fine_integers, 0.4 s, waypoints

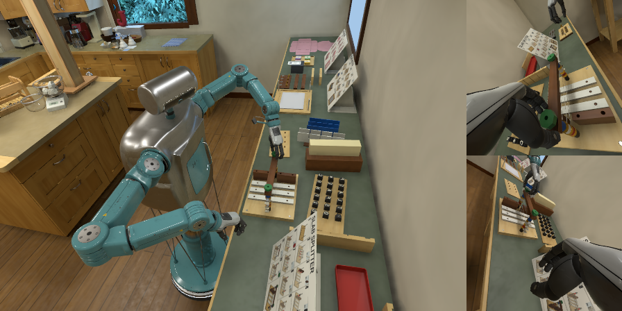R 358 -309 1074, 0 0 -100, 71 70 1, 33, tips 15 23 124, 22 70 125, 4 71 125. L 445 204 1040, -2 0 -100, -52 86 1, 50, tips 15 -15 124, 21 -79 126, 4 -79 125. Base. Camera 582 -832 1893, -25 73 -63, 96 25 -9
35820,-30950,107425,12093,28971,71,3275,1487,2284,12432,2152,7040,12507,407,7079,12513,44519,20441,103959,8375,-30097,-132,4975,1530,-1459,12413,2071,-7931,12562,381,-7938,12526,0,0,0

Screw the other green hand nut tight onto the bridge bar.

35802,-30935,107422,12093,28972,62,3251,1467,2304,12389,2162,6956,12560,388,7075,12467,44468,20315,104050,16761,-26321,-154,4957,1541,-1455,12413,2062,-7958,12568,386,-7880,12520,4,2,0
